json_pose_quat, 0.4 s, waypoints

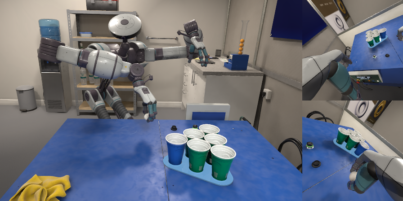R 732 -304 106, 0 1 -100, 96 -29 0, 31, tips 22 33 153, 30 83 154, 6 85 154. L 696 188 347, -1 0 -100, -96 29 0, 119, tips 21 14 152, 30 -130 154, 6 -130 154. Camera 1474 -1074 579, -65 69 -33, 72 69 2
{"right": {"position": [0.732, -0.304, 0.106], "rotation": [0.002, -0.804, -0.595, -0.002], "gripper": 0.031, "thumb": [0.022, 0.033, 0.153], "index": [0.030, 0.083, 0.154], "middle": [0.006, 0.085, 0.154]}, "left": {"position": [0.696, 0.188, 0.347], "rotation": [0.003, 0.595, -0.804, -0.001], "gripper": 0.119, "thumb": [0.021, 0.014, 0.152], "index": [0.030, -0.130, 0.154], "middle": [0.006, -0.130, 0.154]}}

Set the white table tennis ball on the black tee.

{"right": {"position": [0.786, -0.170, 0.099], "rotation": [0.002, -0.792, -0.611, -0.003], "gripper": 0.016, "thumb": [0.022, 0.041, 0.152], "index": [0.029, 0.079, 0.153], "middle": [0.006, 0.081, 0.153]}, "left": {"rotation": [0.003, 0.595, -0.804, 0.000]}}
